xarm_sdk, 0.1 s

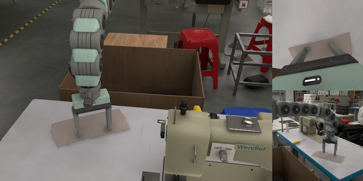R 769 -58 14, 0 0 -100, 45 -89 0, 90. Base. Camera 1448 181 641, -83 -12 -55, -14 99 0
arm.set_servo_cartesian([768.8, -58.0, 14.2, -179.9, 0.2, 26.8])
arm.set_gripper_position(697)
base.move(0.0, 0.0, 0.0)

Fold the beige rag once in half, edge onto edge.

arm.set_servo_cartesian([766.1, -62.7, 9.2, -179.9, 0.2, 20.8])
base.move(0.2, 0.0, 0.0)
